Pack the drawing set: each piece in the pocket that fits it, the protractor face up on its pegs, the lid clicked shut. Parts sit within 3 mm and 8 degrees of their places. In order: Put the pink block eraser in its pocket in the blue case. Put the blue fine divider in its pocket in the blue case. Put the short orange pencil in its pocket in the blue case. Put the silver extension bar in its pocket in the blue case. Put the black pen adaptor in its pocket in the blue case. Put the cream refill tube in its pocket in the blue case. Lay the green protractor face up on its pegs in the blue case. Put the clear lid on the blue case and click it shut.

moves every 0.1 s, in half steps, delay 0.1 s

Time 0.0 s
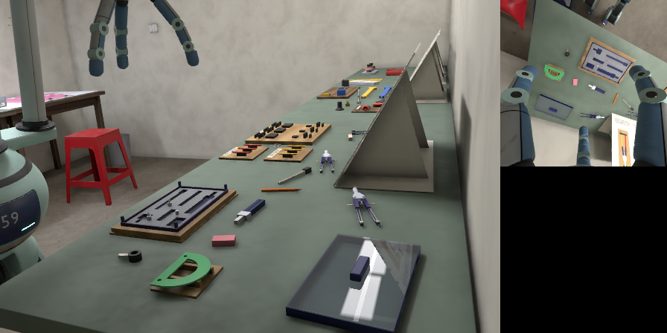C517 R458506420500600500549500587142t500418647i571541647m429541647e383416455

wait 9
R502502499500502500500t500501500i499500500m501500500
R510508497500512500500t500512500i490494500m510494500
R522516491500528500500
R543530484500554500500t500511499i491495499m509495499
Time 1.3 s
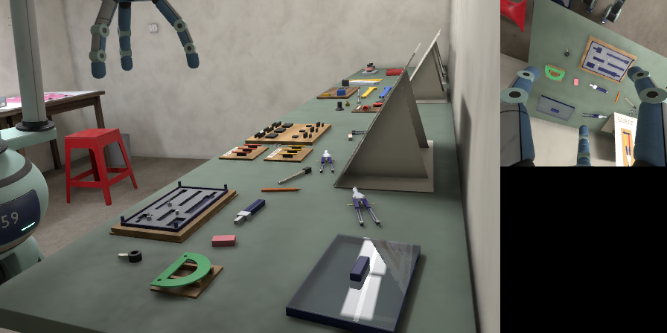C517 R459508419500600500555500584134t500425647i565538647m435538647e384416454

R560546477500578500500t500507499i491495499m509495499
R571566471500594500500t500506500i490495500m510495500
R574584468499602498500t500505500i490494500m510494500
R566602470499592498500t500506500i489494500m511494500
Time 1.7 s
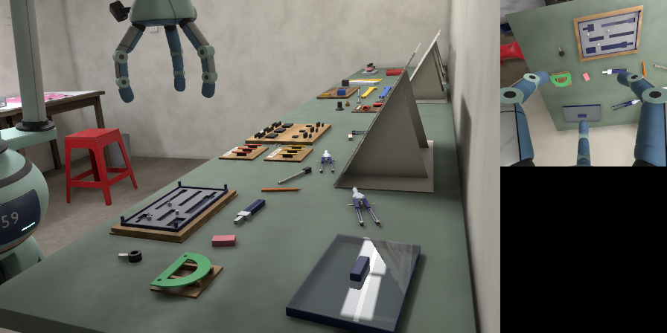C517 R472519414499600500593501538110t500435647i554531647m446531647e397423448

R553614475499572498500t500507500i490494500m510494500
R533620485499546498500t500508500i490494500m510494500
R517620493499524498500t500508500i490494497m510494497
R503606497499510498500t500508500i490494493m510494493
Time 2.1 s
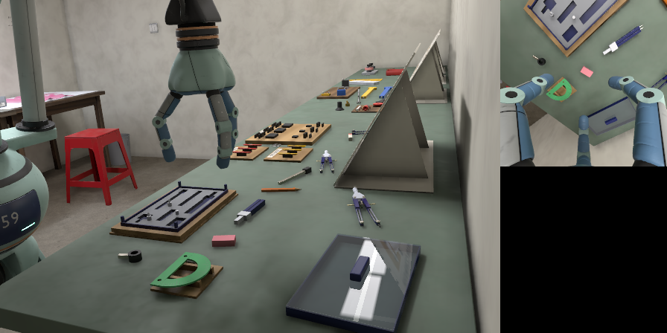C517 R482544409499600501600501492086t500443647i542524647m458524647e413436441

R499592498t500509500i490494490m510494490
R500574500t500509500i489494489m511494489
R500558500t500512494i490494492m510494492
R500538500t500512491i495497496m505497496
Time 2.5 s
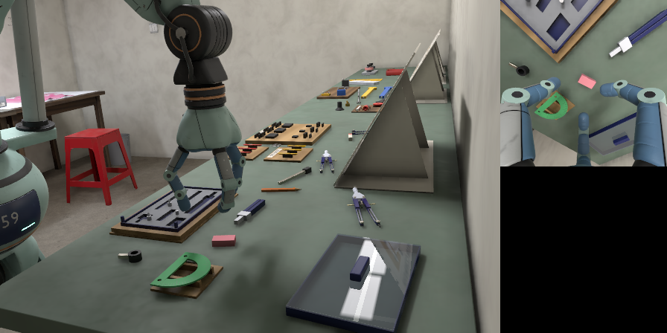C517 R482562409499600500599501489059t500454646i529517635m471517635e420445437

R500522500t500512488
R500510500t500512491i497498500m503498500
Rt500509494
Rt500504500i497498498m503498498
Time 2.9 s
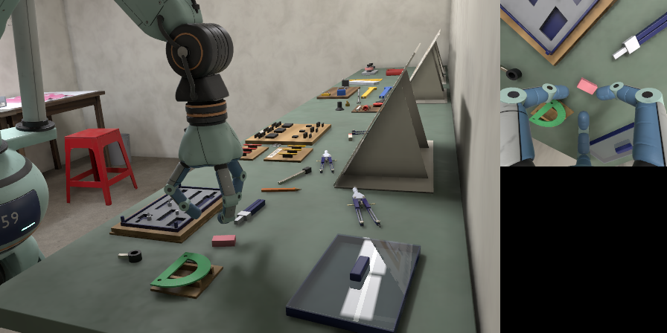C517 R482567409500600500599500489041t500470634i524514633m476514633e422447436

Ri491495495m509495495
Rt500498500i500500499m500500499
Rt500501498i501501501m499501501
R501508502t500502498
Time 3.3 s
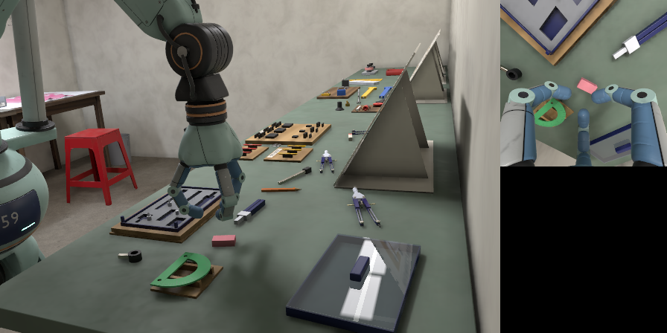C517 R482567409500600500599500489032t500471634i519511631m481511631e422447436

R503528503500498500500
R503542503
R503548501498498501500
R503542501
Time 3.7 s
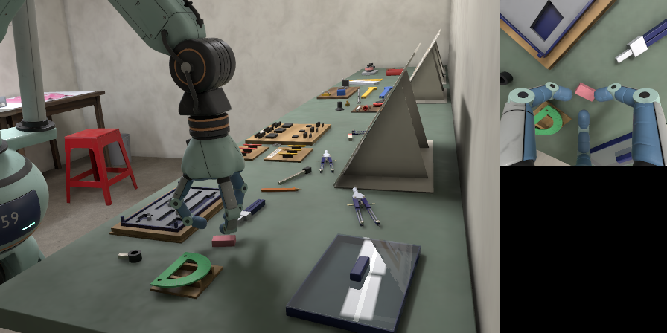C517 R483573409500600500600500490035t500474632i522513632m478513632e425450436

R503530501
R502516499m499500500
R500508500
hold
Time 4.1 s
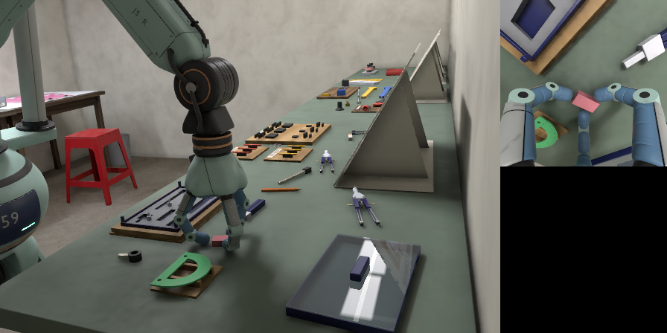C517 R483579409499600499600501491035t500474632i522513632m478513632e427455435

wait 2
Rt500505500i496498500m504498500
hold
Rt500505500i496498500m504498500
Rt500503500i496497500m504498500
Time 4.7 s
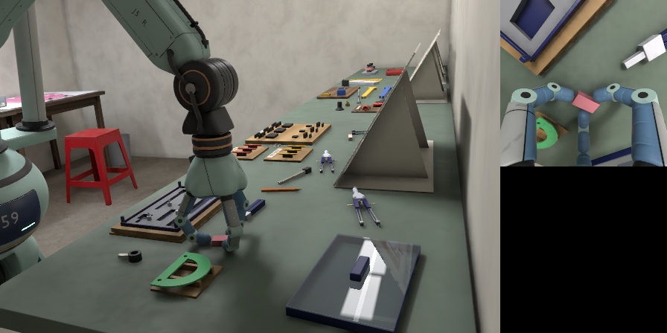C517 R483579410500600499600500491030t500477632i520512632m480512632e427455435

Rt500503500i496497500m504498500
Rt500503500i496497500m504498500
Rt500499500i499500500m501500500
Rt500500499i497499498m503498498
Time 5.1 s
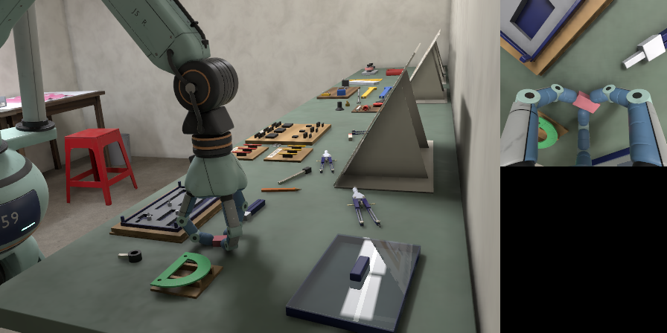C517 R483579410500600499600500491023t500480633i516509633m483510633e427455435

Rt500503497i494497496m505497496
Rt500505497i493496495m507496495
hold
hold
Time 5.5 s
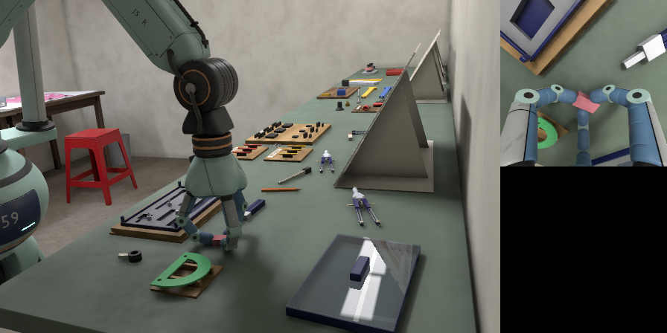C517 R483579410500600499600500491022t500481631i516509632m483509632e427455435

Rt500502499
Ri492497496m508498496
hold
hold
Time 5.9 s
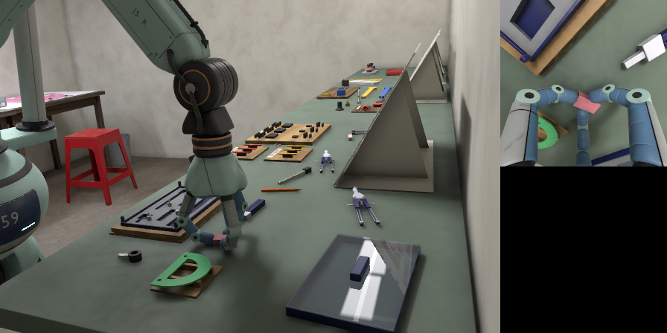C517 R483579410500600499600500491021t500482631i516508632m483508632e427455435

hold
Rm508499496
Ri492498495
hold
hold
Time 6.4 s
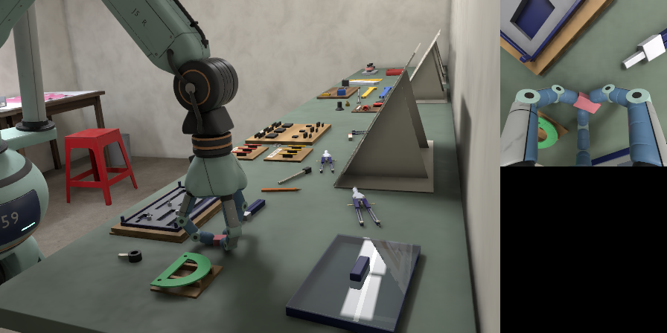C517 R483579410500600499600500491021t500482631i516508632m483508632e427455435

R500486500
R498470501500498500500
R492442507498486501500i491498495
R482420516494470500500
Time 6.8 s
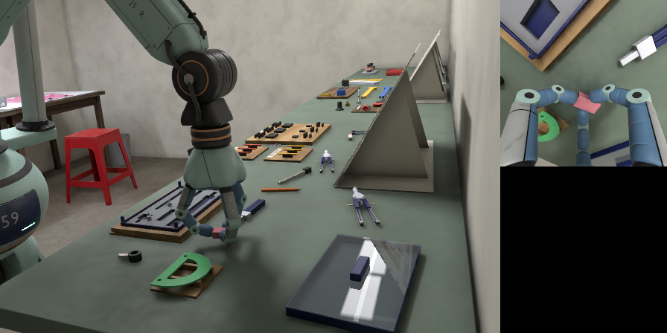C517 R483574410500600499600500493021t500482631i516508632m483508632e426453435

R467416529488448502500t500501500
R456430539483426506500
R447452544480412509500
R443474546476406512500
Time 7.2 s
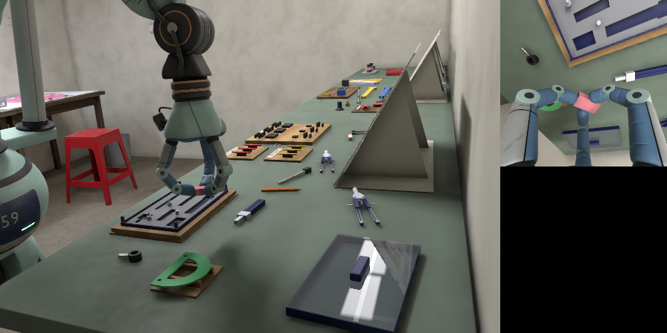C517 R475558416501599489593503536021t500481631i516508632m483508632e416438443

R444498543478410516500m509499496
R450516539480420517500
R465538528486442515500
R478554517491464511500
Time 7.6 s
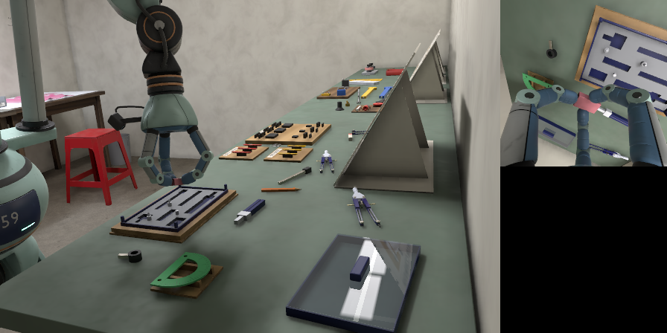C517 R464558425502597474553521582021t500482631i516508632m483509632e410430451

R490552507496484506500
R497536503
R500518500i491499495
hold
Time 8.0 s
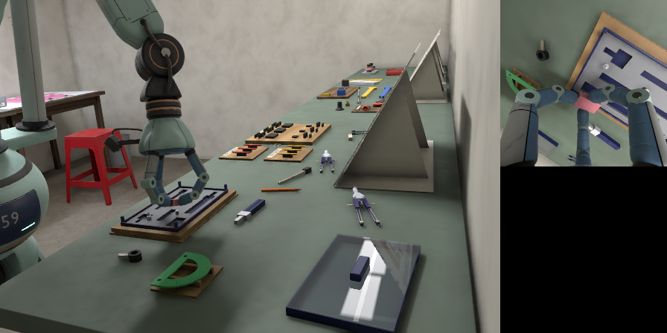C517 R462568426502596472543525587021t500482631i516508632m483509632e415434451

hold
Rm509500495
R500502500500498500500
R501514497504494499500
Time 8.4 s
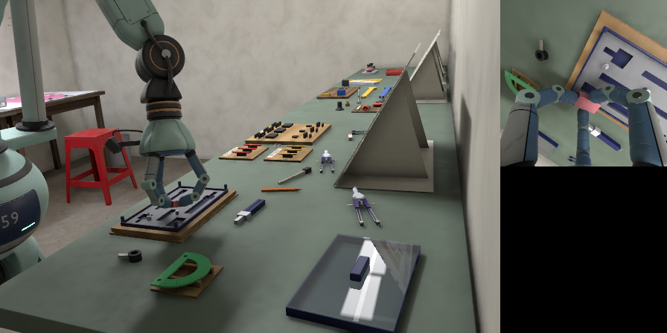C517 R462568426502596472543525587021t500482631i516508632m483509632e416435451

R501526497508492498500t500500501
R501526497506494498500
R500518500
R500510500
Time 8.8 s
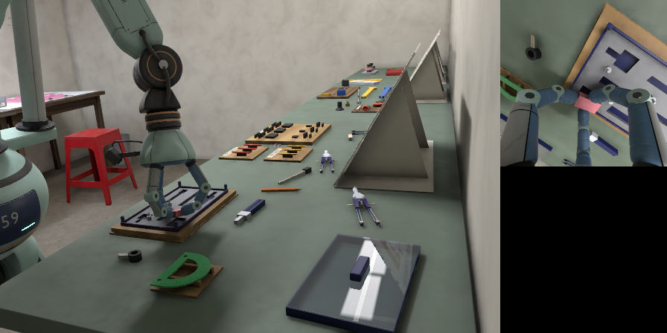C517 R463573426504597475539521590021t500481632i517508632m483509632e417437450

R500508500t500500499i490499494
R498504501
R498502501501500502500m509499496
R501502502502502506500t500503498i493497496m507496496
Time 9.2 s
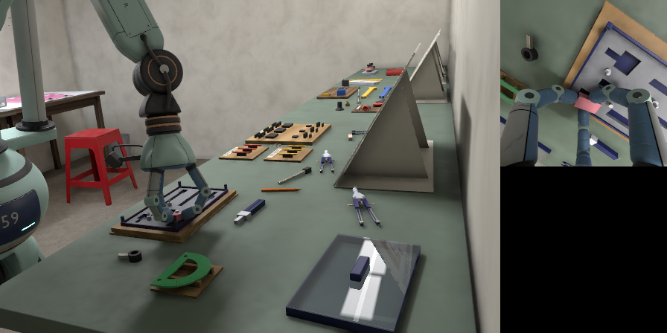C517 R463574426504597475539521590022t500481631i516508632m483510632e418438449

R503502503504504511500
R503500503505502509500
hold
Ri492498496m507498496
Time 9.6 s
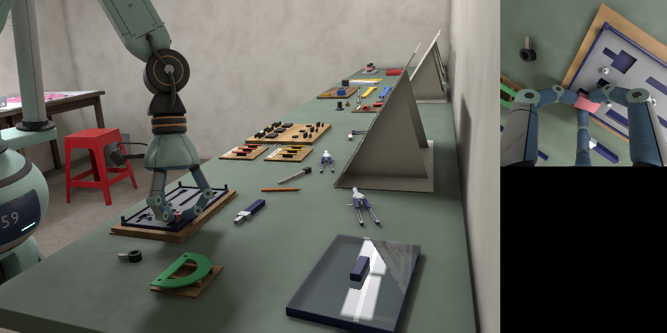C517 R463574426498597478539521590021t500482631i517507632m483508632e420439449

R501502502
hold
R497498499506502494500
R497496497512504486500
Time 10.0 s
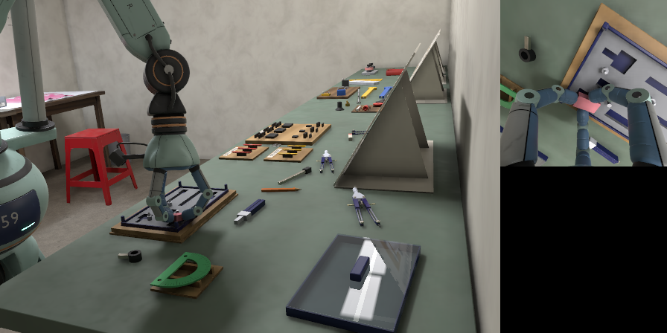C517 R463575427498598478539520590021t500481631i516507632m483508632e420439449

R497498497509504489500
R499504496
R498504501t500502499
R498502501
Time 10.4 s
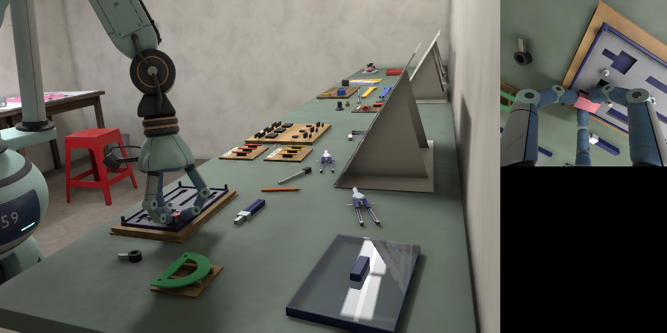C517 R462575426504599484542513590021t500482631i516507632m483508632e417438447

R499500503501500504500
R501502504504500507500
R504502505m508499496
R503500501501502504500
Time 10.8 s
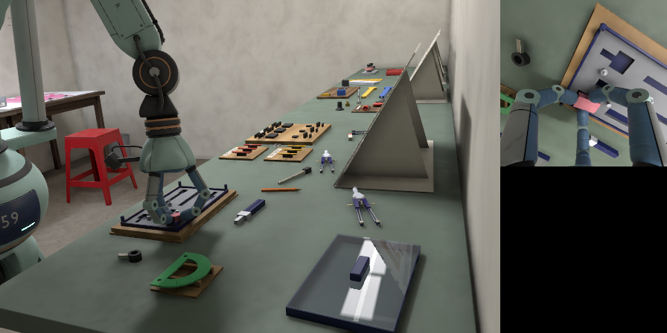C517 R462575427501599485542513590021t500482631i516507632m483508632e418438447

R501500502i492499496
R501500502500500500500
hold
Rt500502499i494499496m506499497
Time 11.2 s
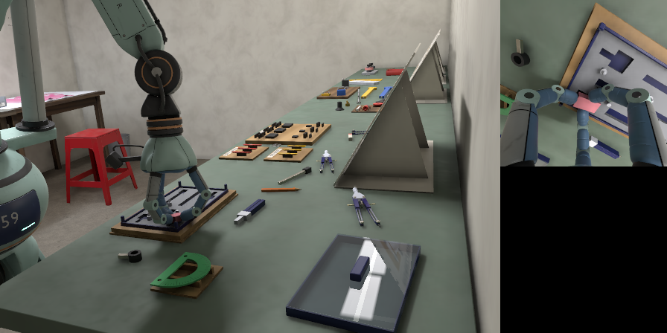C517 R462575427500599486542513590021t500481631i516507632m483508632e419439447

Rt500501500i498500499m502500499
Rt500499500i501501500m499501500
R501498502t500496500i503502500m497502500
Rt500496500i504502500m496502500
R500496500
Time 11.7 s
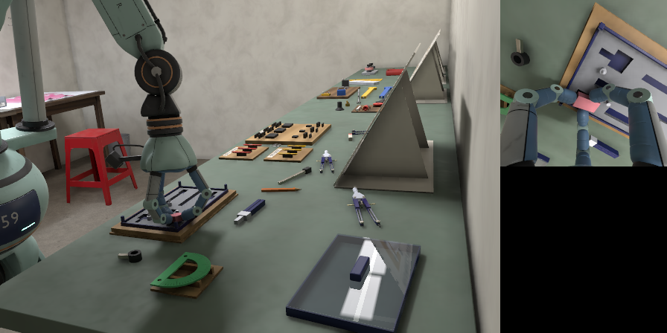C517 R462575427500599485542513590025t500479631i518508632m482509632e418439447

R497492499502500499500i502502500
R497484497515500501500t500499501i501502501m499501501
R499476496526500502500i501502500m500501500
R501470497521500500500
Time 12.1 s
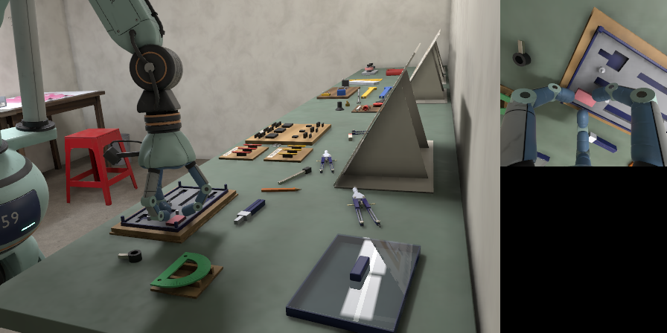C517 R462572427500600492542507590030t500477632i520510632m479510632e417437446

R502470499510500499500i500501500m500501500
R501482502
hold
R500500500
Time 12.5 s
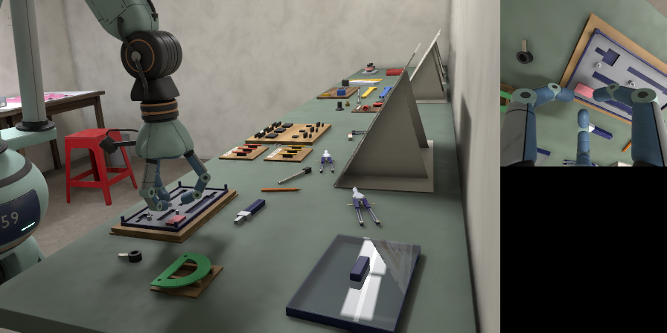C517 R462567427500600499542500591031t500476632i521511632m479511632e413435444

hold
R498496501t500498500i502501500m498502500
R500482500500498500500
R505466503500494500500
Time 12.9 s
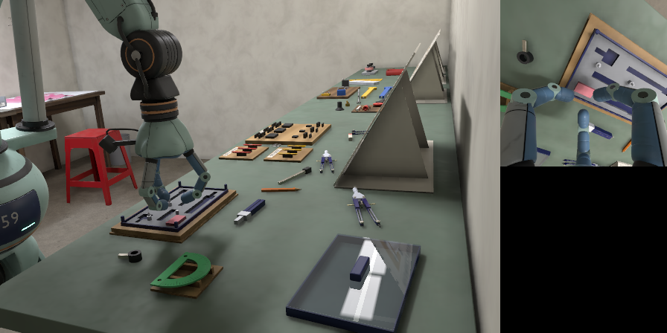C517 R462567427500600500542500591033t500476632i521512632m479512632e413435445

R515452508500482500500i501501500
R527450512500464500500
R543466516500444500500
R555486520501428502500
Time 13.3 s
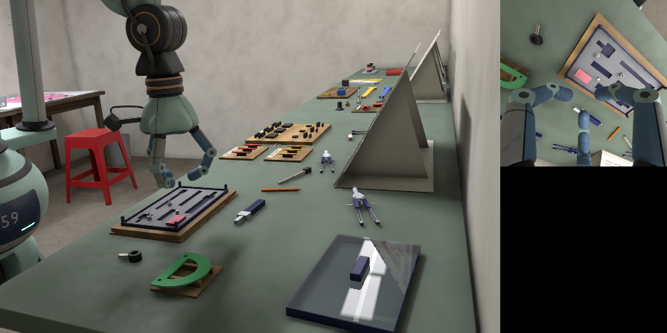C517 R466557429500600499524500597036t500474632i523513633m477513632e409431447

R562498524501418502500
R565500525500416500500
R565500525502416499500
R564502523502416499500
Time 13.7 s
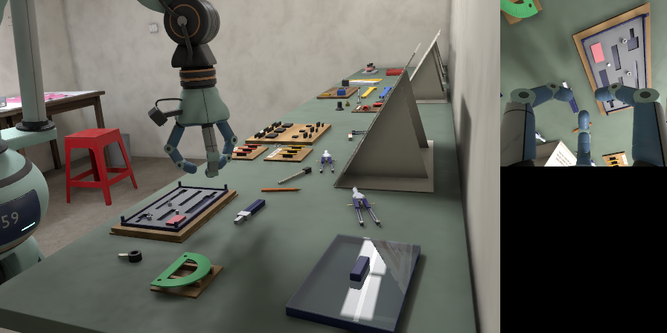C517 R480556434499600500464500593036t500474632i523513633m477513632e416435449

R560502523499418498500
R553506521499428498500
R541526516499446498500
R526544510500462500500
